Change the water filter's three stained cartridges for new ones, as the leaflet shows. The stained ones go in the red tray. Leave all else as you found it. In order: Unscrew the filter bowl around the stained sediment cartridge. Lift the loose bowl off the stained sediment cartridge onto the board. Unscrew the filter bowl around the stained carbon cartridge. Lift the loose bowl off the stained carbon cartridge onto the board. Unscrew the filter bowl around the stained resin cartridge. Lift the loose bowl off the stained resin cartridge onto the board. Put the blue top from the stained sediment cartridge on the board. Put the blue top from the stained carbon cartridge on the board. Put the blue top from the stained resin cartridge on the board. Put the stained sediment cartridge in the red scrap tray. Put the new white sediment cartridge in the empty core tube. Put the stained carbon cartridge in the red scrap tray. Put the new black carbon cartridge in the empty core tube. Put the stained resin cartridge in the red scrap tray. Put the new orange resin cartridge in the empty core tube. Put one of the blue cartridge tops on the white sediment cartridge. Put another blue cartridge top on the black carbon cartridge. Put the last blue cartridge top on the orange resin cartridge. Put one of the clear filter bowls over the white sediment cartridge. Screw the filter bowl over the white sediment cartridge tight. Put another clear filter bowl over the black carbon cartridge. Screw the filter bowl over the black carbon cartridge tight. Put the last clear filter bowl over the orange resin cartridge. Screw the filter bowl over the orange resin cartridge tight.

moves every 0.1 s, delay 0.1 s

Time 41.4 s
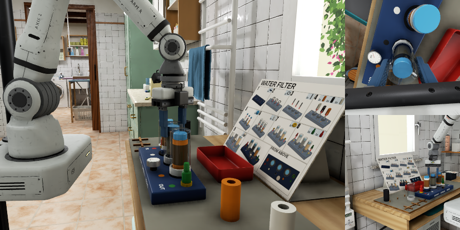C511 R501547429501600500565500576051e432427433

R501499499501444500500
R501498499501444500500
R502499499501444500500
R502499499501444500500
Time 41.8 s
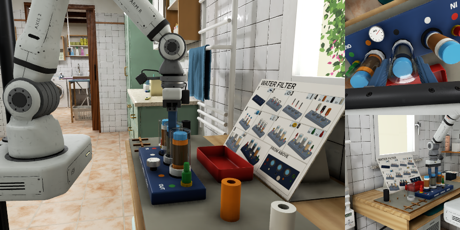C511 R500547429501600501487500599051e432427433

R502499499501443500500
R502499500500443500500
R502499500500444500500
R502499500500444501500
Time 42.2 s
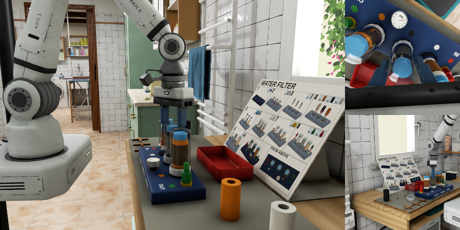C511 R500547428500600501418500557051e432427433

R502499500500444501500
R502499500500444500500
R502499500500443500500
R502499500500443500500
